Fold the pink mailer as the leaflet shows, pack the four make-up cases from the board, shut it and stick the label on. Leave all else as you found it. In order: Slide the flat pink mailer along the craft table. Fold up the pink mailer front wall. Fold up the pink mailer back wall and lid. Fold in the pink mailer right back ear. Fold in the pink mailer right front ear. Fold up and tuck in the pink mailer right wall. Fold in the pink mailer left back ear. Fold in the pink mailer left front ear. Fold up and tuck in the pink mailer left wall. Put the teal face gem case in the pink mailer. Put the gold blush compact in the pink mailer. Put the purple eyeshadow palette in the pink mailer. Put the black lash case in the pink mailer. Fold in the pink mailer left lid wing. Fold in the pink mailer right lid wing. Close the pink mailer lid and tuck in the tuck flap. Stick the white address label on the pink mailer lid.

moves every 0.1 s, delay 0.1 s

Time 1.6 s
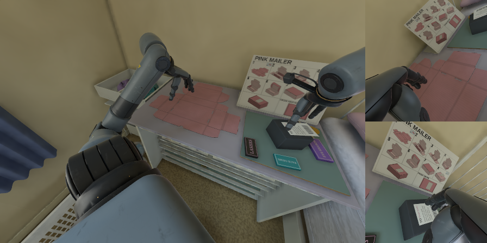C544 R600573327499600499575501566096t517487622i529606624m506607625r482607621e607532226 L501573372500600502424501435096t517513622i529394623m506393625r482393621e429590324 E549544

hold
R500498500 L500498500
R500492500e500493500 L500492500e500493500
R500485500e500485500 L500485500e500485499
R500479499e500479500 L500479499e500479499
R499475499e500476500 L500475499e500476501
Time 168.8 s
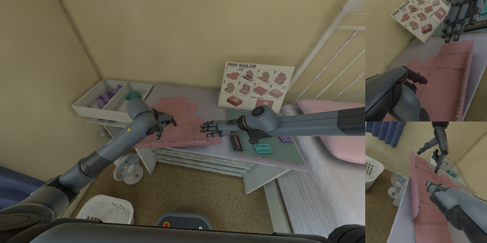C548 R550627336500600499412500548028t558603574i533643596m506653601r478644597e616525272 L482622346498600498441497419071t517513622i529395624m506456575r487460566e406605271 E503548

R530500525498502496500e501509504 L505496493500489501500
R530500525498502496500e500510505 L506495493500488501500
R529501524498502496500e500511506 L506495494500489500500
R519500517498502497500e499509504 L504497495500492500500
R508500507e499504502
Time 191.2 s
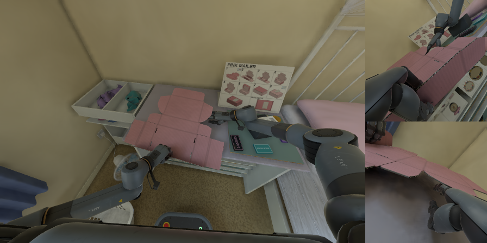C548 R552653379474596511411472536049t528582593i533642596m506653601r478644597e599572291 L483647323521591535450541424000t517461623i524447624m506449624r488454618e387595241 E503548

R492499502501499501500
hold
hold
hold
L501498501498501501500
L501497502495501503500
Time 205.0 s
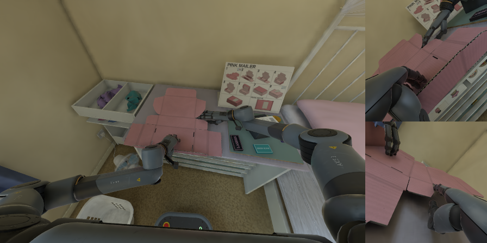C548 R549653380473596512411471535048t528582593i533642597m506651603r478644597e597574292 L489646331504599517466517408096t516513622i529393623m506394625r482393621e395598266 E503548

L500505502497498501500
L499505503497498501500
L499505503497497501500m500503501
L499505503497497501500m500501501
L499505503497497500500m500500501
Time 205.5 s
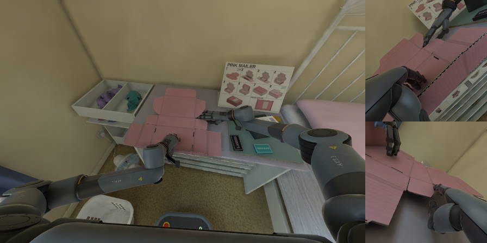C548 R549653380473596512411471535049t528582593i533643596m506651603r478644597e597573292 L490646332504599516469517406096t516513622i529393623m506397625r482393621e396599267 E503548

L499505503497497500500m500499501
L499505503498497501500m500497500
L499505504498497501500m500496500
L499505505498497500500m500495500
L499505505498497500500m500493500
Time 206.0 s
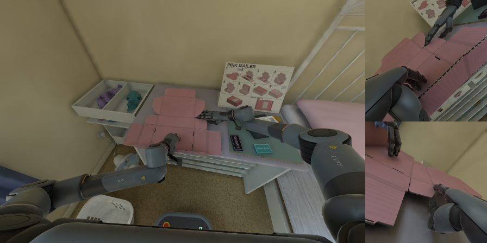C548 R549653380473596511411471535049t528582593i533643596m506651603r478644597e597573292 L491645333503599516473517405096t516513622i529393623m506398625r482393621e398600267 E503548

L499504503m500493500
L499504502497499501500m500493500
Lt501500500m500494499
hold
hold
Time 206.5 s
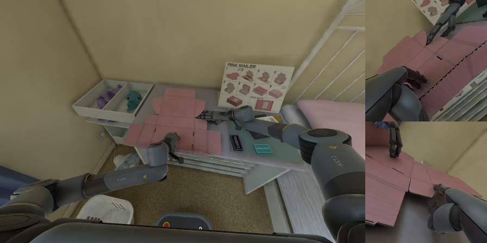C548 R549653380473596511411471536049t528582593i533643596m506651603r478644597e597573292 L491645334503599516476516404096t517513622i529393623m506393625r482393621e399601268 E503548

Lt500499500m500497500
Lm500498500
hold
Lm500499501
hold
Lm500500501
Lt500499500
Lt500500501
L499505501t500501500
L499508501m500500499
Ri500499501 L499510501
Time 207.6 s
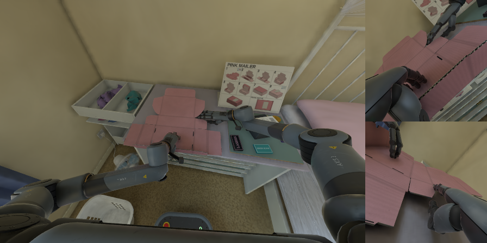C548 R549653380473596511411471536049t528582593i533643596m506651603r478644597e597574292 L491645335503599516476516404096t517513622i529393623m506392625r482393621e399601268 E503548

L499512501
L499513501m500501501
Ri500501499 L499513501
Ri500501499 L499512501t500499500m500502502
L500512500
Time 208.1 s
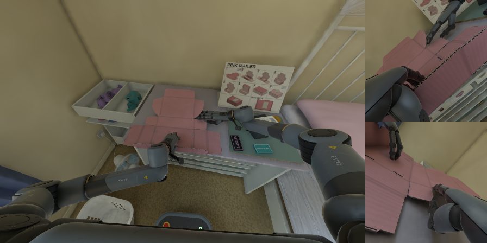C548 R549653380473596511411471536048t528582593i533643596m506650605r478644597e597574292 L491648335503599517476517404096t517513622i529393623m506390623r482393621e400602267 E503548

L500512500t499500500m500504502
L500513500t500501500m500505502
L500514500
L500515500m500505503
L500516500m500506503
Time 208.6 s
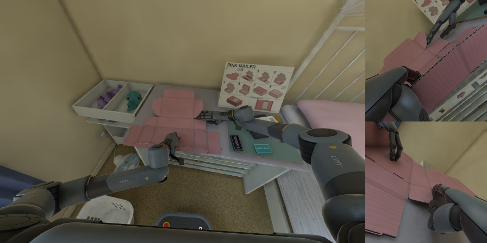C548 R549653380473596511411471536048t528582593i533643596m506649606r478644597e597573293 L491649336503598519477519405096t517513622i529393623m506391623r482393621e400603267 E503548

hold
L499517500
L499516500493501501500m500507503
Lm500507504
hold
Lm500508504
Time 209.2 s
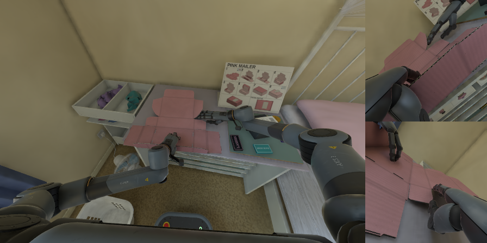C548 R549652381473596512411471536048t528582593i533643596m506649606r478644597e597574293 L491649336503598521477521405096t517513622i529393623m506391624r482393621e400603267 E503548

L500517500m500508504
hold
hold
Lm500508503
hold
hold
Lm500509503
hold
hold
hold
hold
hold
hold
Lm500509503
hold
hold
Lm500510503
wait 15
Lm500510504
hold
hold
L499518499m500511503
hold
hold
hold
hold
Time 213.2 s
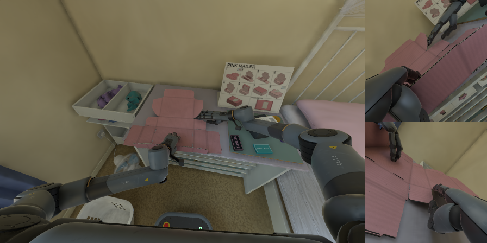C548 R549652380473596512411471536048t528582593i533643596m506649606r478644597e597574293 L491649337503598522477522405096t517513622i529393623m506393625r482393621e401603267 E503548

hold
R498497501500499501500
R497494501500498501500
R497492502501497501500
R498491502501497501500
R499490502500497501500
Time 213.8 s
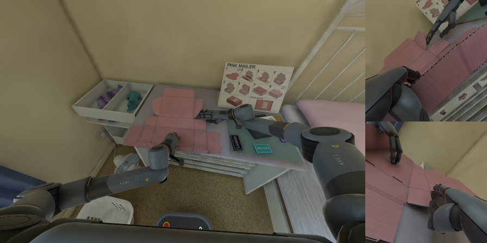C548 R548650380473596511410470533047t528582593i533643596m506647607r478644597e598572293 L491648337503598522477522405096t517513622i529393623m506393625r482393621e400603267 E503548

R499490501500497501500
R499491501500497501500t500500499
R499492500500497501500
R499492499500497501500
R500492498500496500500
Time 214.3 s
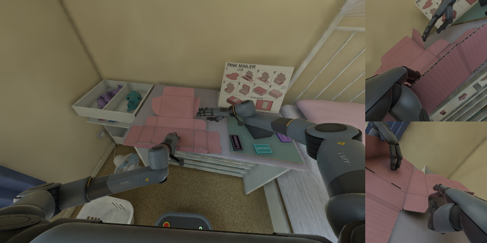C548 R547644380472596510409470529047t528582592i533643596m506647607r478644597e599569294 L491649337503598522477522405096t517513622i529393623m506393625r482393621e400603267 E503548

R500492497500496500500
R501495498499497499500
R501498500
hold
Rt500500501 L499519499m500512502
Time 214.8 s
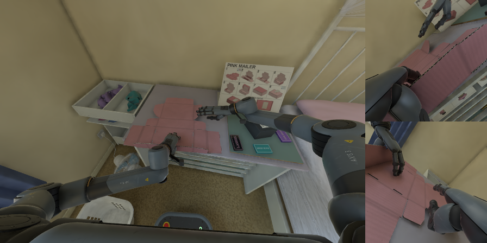C548 R547640378473596508407471525049t528582591i533643596m506653601r478644597e601565294 L491649337503598522477522405096t517513622i529393623m506392625r482393621e401603267 E503548

hold
hold
hold
R500503503 L499518499m500513504
R501504504 L499519499
R501504504
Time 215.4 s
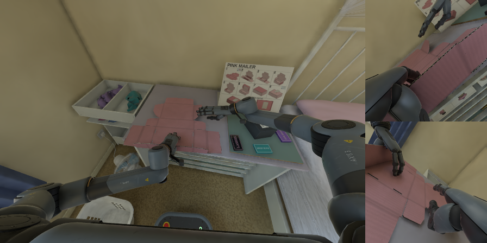C548 R547640378473596508407471525050t528582593i533643596m506653601r478644597e600565294 L491649337503598522477522405096t517513622i529393623m506392623r482393621e401603267 E503548

hold
Lm500514504
hold
hold
Lm500514504
Lm500515505
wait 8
Lm500515503
hold
hold
hold
hold
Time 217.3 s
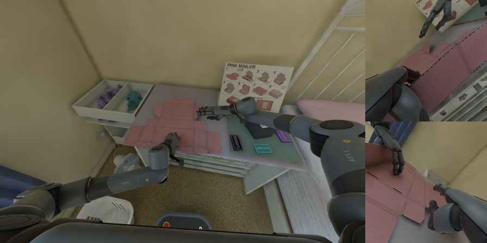C548 R548641378473596508407471525050t528582593i533643596m506653601r478644597e600566294 L491649337503597522477523405096t517513622i529393623m506393624r482393621e401603267 E503548

hold
hold
hold
hold
hold
hold
hold
hold
Lm500514502
hold
hold
hold
Lm500515504
hold
hold
hold
Lm500515504
hold
hold
Lm500516504
hold
hold
Lm500516504
hold
hold
Lm500516504
hold
hold
Lm500516504
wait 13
Lm500516503
hold
hold
hold
hold
hold
hold
Lm500515503
hold
R502503502 L500520499 B500500501
R503503501500501500500 L501520499 B500500503
R504502501 L502520498 B500500506
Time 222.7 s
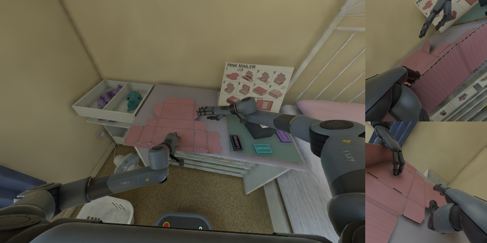C548 R548641378473596508407471525050t528582593i533643596m506653601r478644597e600566294 L491649337504597522477523405096t517513622i529393623m506393624r482393621e401603267 E503548

R504502501 L502520498490502502500 B500500509
R506502502 L502520499 B500500512
R507503501499501500500 L502520500491502502500 B500500515
R510503499499502500500 L503519500491502502500 B500500517
R511502498500503500500 L503519501491501502500 B500500519
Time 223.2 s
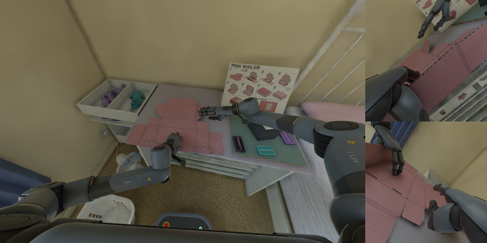C548 R550641378473596509408471526050t528582593i533643596m506653601r478644597e601566293 L494649337504597522473522406096t517513622i529393623m506391624r482393621e402604268 E503548

R514501497500503500500 L503519501491500502500m500519503 B500500520
R516502496500503500500 L503519501492500503500 B500500522
R518502495499503500500 L506519501492501502500 B500500523
R520502494499504500500 L508519501492501502500m500521504 B500500524
R522501493500504500500 L509518501492501503500m500522504 B500500524
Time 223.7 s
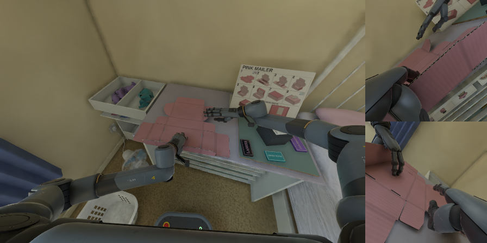C548 R559641374473596510410471531050t528582593i533643596m506653601r478644597e607564287 L501649337506598521467522408096t517513622i529393623m506390624r482393621e405605271 E503548

R523502493500505500500 L509518501492501503500 B500500524
R523502492499505500500 L510518501492501503500m500524503e513502513 B500500524
R523502492499504500500 L511519500492501503500m500523503e513502513 B500500523
R524502491500504500500 L511519500492501503500m500524503 B500500523
R523502490500504500500 L510519499492501504500 B500500522
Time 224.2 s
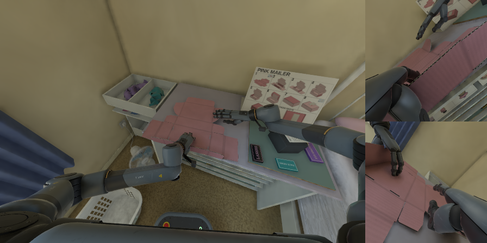C548 R572640369474596512413471539050t528582593i533643596m506653601r478644597e614562279 L511649336508598521459522411096t517513622i529393623m506390624r482393621e411606276 E503548

R521502490499504500500 L510519499492501504500m500524503 B500500521
R520502491499504500500 L509519499492501504500 B500500519
R519501491500504500500 L509519499492501503500m500525503 B500500518
R519502491500504500500 L508519498492501503500 B500500516
R517502491499504500500 L507519498492501504500m500525503 B500500514
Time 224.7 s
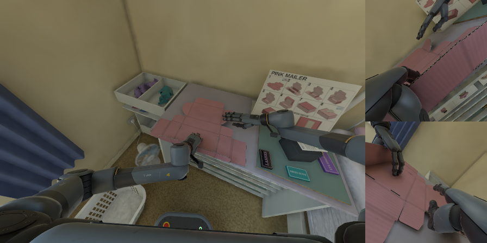C548 R584640363475596515416471546050t528582593i533643596m506653601r478644597e620560271 L520648335509597520453522415096t517513622i529393623m506391624r482393621e417608279 E503548

R516502493499503500500e505493491 L507519498492501504500 B500500511
R514502494500503500500 L506519498492501504500m500525503 B500500509
R512502495 L506519497492501504500m500525503e510498508 B500500506
R510502496499502500500 L505519497 B500500504
R509502497 L505520496492501504500
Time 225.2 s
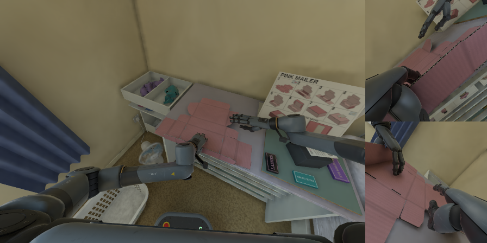C548 R592640358476596516419471550050t528582593i533643596m506653601r478644597e624557266 L526648335510597520449522417096t517513622i529393623m506393624r482393621e421608281 E503548

R507502497500501500500 L504520496
R506502498500501500500 L504520495491502504500m500522503
R505502500 L505520495
R503502501 Lm500521503
L503520495491503504500
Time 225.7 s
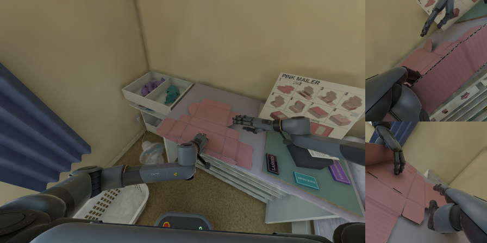C548 R595640356476596516420471552050t528582593i533643596m506653601r478644597e625556263 L528648335510597521450523416096t517513622i529393623m506395624r482393621e424608282 E503548

Lm500520503
Lm500519504
hold
Lm500518504
L502521496
L502520496m500517503
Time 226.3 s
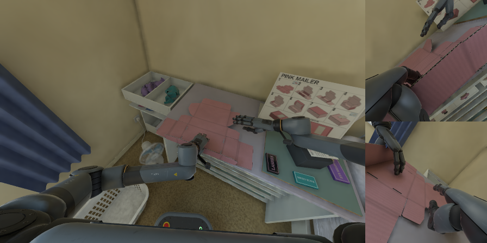C548 R595640356476596516420471552050t528582593i533643596m506653601r478644597e625556263 L528648335510597521450523416096t517513622i529393623m506395625r482393621e424608282 E503548

hold
Lm500517503
Lm500516503
hold
Lm500515503
hold
Lm500514503
hold
Lm500513503
hold
Lm500513503
Lm500512503
hold
Lm500512503
hold
Lm500511503
hold
hold
Lm500511503
hold
Lm500510503
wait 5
Lm500510503
hold
Lm500509503
Lm500509504
hold
hold
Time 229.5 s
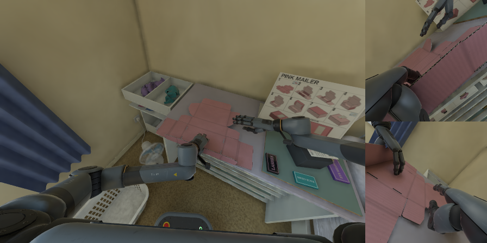C548 R595640356476596516420471552050t528582593i533643596m506653601r478644597e625556264 L528648334510598520450522416096t517513622i529393623m506392624r482393621e423608282 E503548

hold
hold
hold
Lm500511503
hold
Lm500512503
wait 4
Lm500512503
hold
hold
hold
Lm500513504
hold
hold
hold
R511501503498502498500
R521500504496503496500
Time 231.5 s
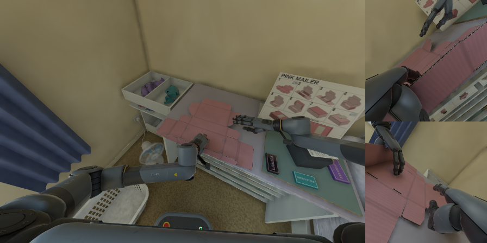C548 R595640356476596516420471552050t528582593i533643596m506653601r478644597e625556264 L528648334510598520449522417096t517513622i529393623m506392624r482393621e423608282 E503548

R526499504495503495500
R525500504495503494500
R524500505495504494500 Lm500514503
R524501505495504494500
R522505509494504493500
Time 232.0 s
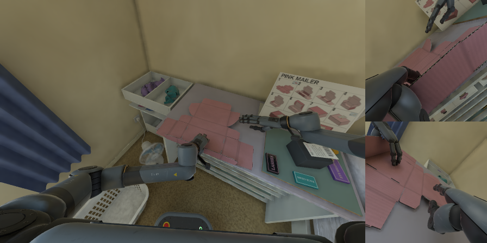C548 R607639356487599510421483559050t528582593i533643596m506653601r478644597e624553265 L528648334510598520449522417096t517513622i529393623m506392624r482393621e423608282 E503548

R519509514493504492500
R518511517492504491500 Lm500514504
R517511517492503491500
R512514515494503493500
R506518512497502496500
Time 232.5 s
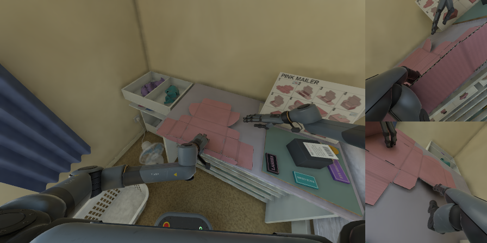C548 R618642361502600498424503565050t528582593i533643596m506653601r478644597e620554274 L528648334510598520449522417096t517513622i529393623m506393624r482393621e423608282 E503548

R500521509498501498500
R494520508
R487514509
R481507511
R479503512
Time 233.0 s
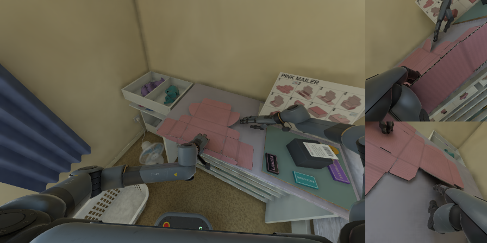C548 R616650366506600494426508567050t528582593i533643596m506653601r478644597e615560280 L528648334510597520449522417096t517513622i529393623m506392625r482393621e423608282 E503548

R479503512
R480503512 Lm500515503
R480502512
R488502509
hold
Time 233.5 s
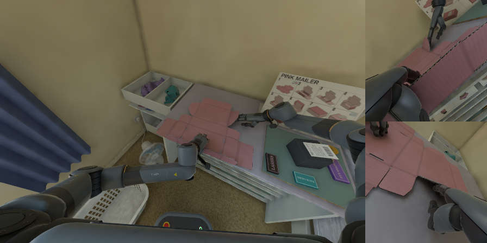C548 R604650371506600494426508567049t528582593i533643596m506653601r478644597e612560284 L528648334510597520449522417096t517513622i529393623m506393624r482393621e423608282 E503548

hold
hold
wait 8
R497502503
R494502505
R492502506
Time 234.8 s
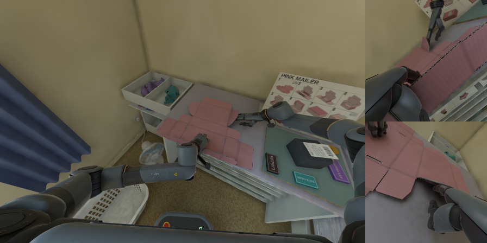C548 R603650372506600494426508567049t528582593i533642597m506653601r478644597e612560284 L528648334510598520449522417096t517513622i529393623m506393624r482393621e423608282 E503548

R492502506
R491502506i500501499
R491502506 Lm500514504
R491501506
R491501506
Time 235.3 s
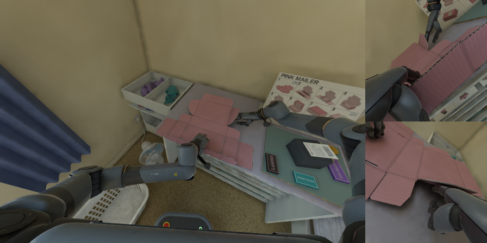C548 R599651374506600494426508567049t528582593i533641599m506653601r478644597e610560286 L528648334509597520449522417096t517513622i529393623m506393624r482393621e423608282 E503548

R491501506
R490501506
R490501506
R489501506 Lm500515503
R491501505 L500519497
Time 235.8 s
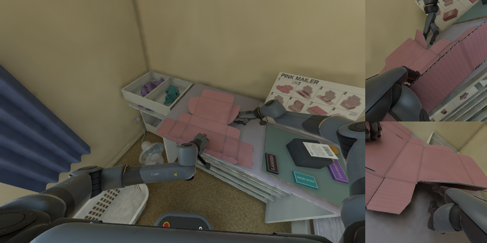C548 R595650375505600494426508567049t528582593i533641599m506653601r478644597e609560287 L528648334509598520449522417096t517513622i529393623m506392625r482393621e423608282 E503548

Lm500516503
R498501503
Lm500517503
hold
R499501502 L501519497m500518503
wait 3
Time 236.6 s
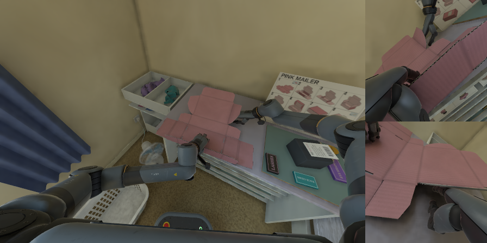C548 R593650376505600494426508567049t528582593i533641598m506653601r478644597e608560288 L528648334510597520449522417096t517513622i529393623m506392624r482393621e423608282 E503548

Lm500518503
Lm500519503
Lm500519504
hold
hold
Lm500520504
hold
hold
Lm500521504
hold
hold
L500519497
Lm500521503
Lm500522503
hold
hold
hold
hold
hold
hold
Lm500522503
hold
hold
hold
hold
hold
hold
Lm500523503
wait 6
R499500502502499502500
R500499503505498505500
R500499503506498507500 Lm500523504
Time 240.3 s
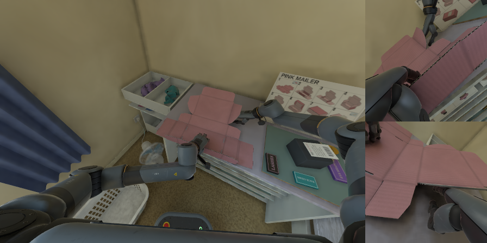C548 R593650376503600496426505567049t528582593i533641598m506653601r478644597e609560287 L528648334510597520449522417096t517513622i529393623m506392624r482393621e423608282 E503548

R500500503506498507500
R500501502506497507500
R500501502506497507500
R499501502505498507500
R501502501498501498500
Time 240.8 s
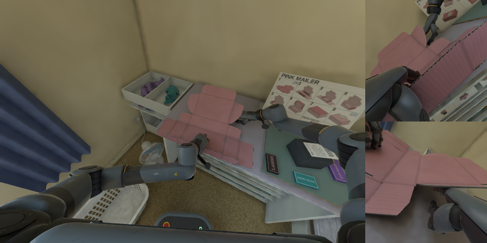C548 R592650377490599507423488563049t528582593i533642598m506653601r478644597e611565283 L528648334510597520449522417096t517513622i529393623m506393625r482393621e423608282 E503548

Lm500523503
hold
hold
Lm500523502
hold
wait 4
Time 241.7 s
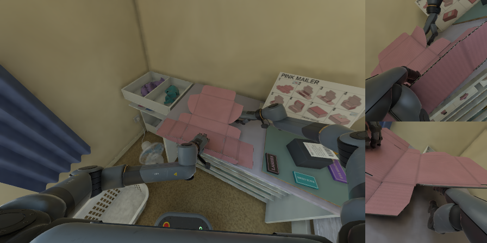C548 R592650377493600505424492564049t528582593i533642597m506653601r478644597e611565284 L528648334510597520449522417096t517513622i529393623m506393624r482393621e423608282 E503548

hold
hold
hold
hold
hold
hold
hold
hold
hold
hold
Lm500522503
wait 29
Lm500521503
hold
hold
R499500502502498502500
R498499502505497505500
R497500502506497506500
R498500502506497506500
R502502501498501498500
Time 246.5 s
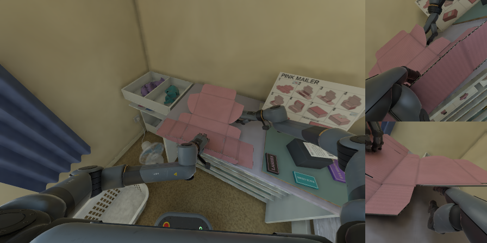C548 R591649378487599511423483561049t528582593i533642598m506653601r478644597e611567282 L528648334510597520449522417096t517513622i529393623m506393624r482393621e423608282 E503548

hold
hold
hold
hold
hold
hold
hold
hold
hold
hold
hold
hold
Lm500522503
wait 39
R500502502502498503500
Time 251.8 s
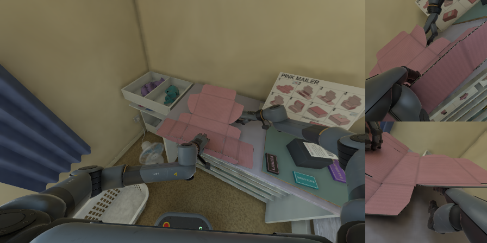C548 R592649377490599508423487563049t528582593i533642597m506653601r478644597e611566283 L528648334510597520449522417096t517513622i529393623m506393624r482393621e423608282 E503548

R499502502505497505500
R499502502506497506500
R498501502506498507500
R498499502505497507500
R498497501505497507500
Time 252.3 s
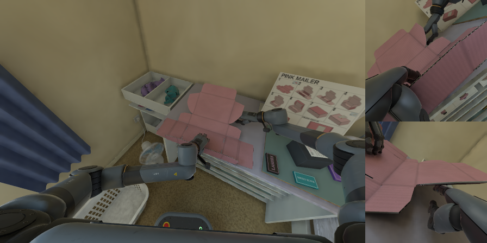C548 R590649378479597516423474558049t528582593i533642598m506653601r478644597e611571281 L528648334510597520449522417096t517513622i529393623m506393624r482393621e423608282 E503548

R497493500503496504500
R497490499501496502500
R496488498500495501500
R496488497500495500500
R496488497499495499500
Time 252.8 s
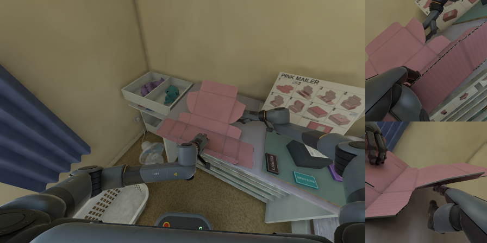C548 R588644377473595517420468551049t528582593i533642598m506653601r478644597e611571280 L528648334510597520449522417096t517513622i529393623m506393625r482393621e423608282 E503548

R496488497499495499500
R495489496499494499500
R495489495499494499500
R495489495499494499500
R496490494499494498500
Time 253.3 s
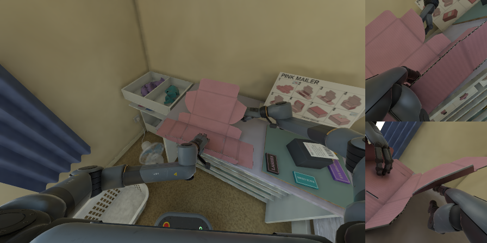C548 R585637374474596514415470543049t528582593i533642598m506653601r478644597e614565280 L528648334510597520449522417096t517513622i529393623m506393624r482393621e423608282 E503548

R496490494498495497500
R495491494498495497500
R495491494498495496500 Lm500522502
R495491493498495496500
R495491492498495496500
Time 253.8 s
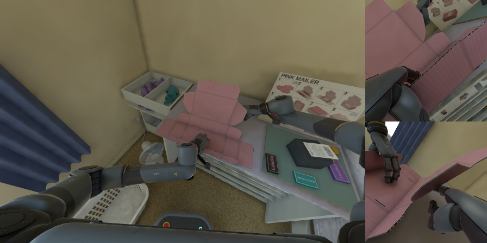C548 R582631370479597509409477535049t528582593i533642597m506653601r478644597e615559279 L528648334510597520449522417096t517513622i529393623m506393624r482393621e423608282 E503548

R495493491498495496500 Lm500522503
R494493492499496496500
R494494492499496496500
R497497495
hold
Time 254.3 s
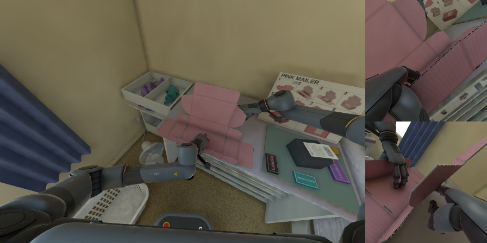C548 R579627365486599505405485529049t528582593i533642598m506653601r478644597e617553278 L528648334510598520449522417096t517513622i529393623m506393624r482393621e423608282 E503548

hold
hold
hold
hold
hold
Lm500522504
hold
Lm500523504
hold
hold
Lm500523503
hold
hold
hold
hold
hold
hold
hold
hold
hold
Lm500523502
hold
hold
hold
hold
hold
hold
hold
hold
Lm500523503
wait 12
R496501498500498499500
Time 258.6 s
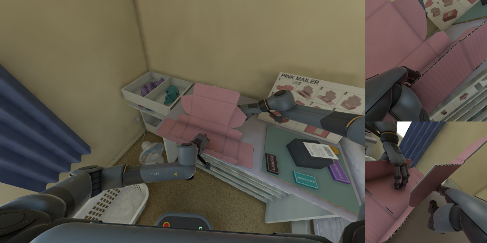C548 R579627364486599505405485529049t528582593i533642598m506653601r478644597e617552277 L528648334510597520449522417096t517513622i529393623m506393624r482393621e423608282 E503548

R492501494500497497500 Lm500522503
R491502492502496495500
R492503493504496495500
R492505494506496495500
R492505494506497495500
